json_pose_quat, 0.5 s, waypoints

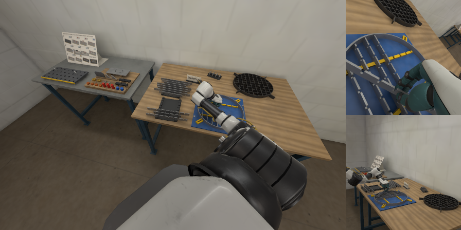R 317 -620 81, -2 -3 -100, -37 -93 3, 0, tips 15 39 124, 24 53 125, 6 54 125, -10 42 56, -22 41 51. Base. Head -38 52. Camera 50 -53 698, 48 -38 -79, -62 -79 0
{"arm": {"position": [0.317, -0.620, 0.081], "rotation": [0.016, 0.982, -0.187, -0.006], "gripper": 0.000, "thumb": [0.015, 0.039, 0.124], "index": [0.024, 0.053, 0.125], "middle": [0.006, 0.054, 0.125], "ring": [-0.010, 0.042, 0.056], "little": [-0.022, 0.041, 0.051]}, "base": [0.000, 0.000, 0.000], "head": [-0.664, 0.908]}

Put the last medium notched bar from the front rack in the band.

{"arm": {"position": [0.211, -0.735, 0.081], "rotation": [0.024, 0.897, -0.442, -0.012], "thumb": [0.016, 0.053, 0.120], "index": [0.022, 0.046, 0.123], "middle": [0.005, 0.049, 0.122], "ring": [-0.011, 0.043, 0.056], "little": [-0.021, 0.041, 0.051]}}
